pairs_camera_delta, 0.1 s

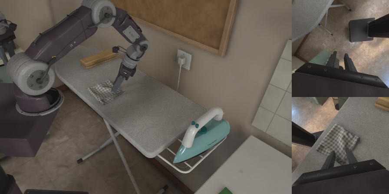R -149 -51 1094, -48 68 55, 4 -62 79, 40. L -637 -168 1059, -1 79 62, -36 57 -74, 30. Camera 1554, 2 -79 -62

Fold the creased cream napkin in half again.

R: position x=-7 y=-5 z=-3 rotation rx=-0.1 ry=+0.0 rz=+0.0 grip=+16 | L: position x=+0 y=+0 z=+0 rotation rx=+0.1 ry=+0.0 rz=+0.0
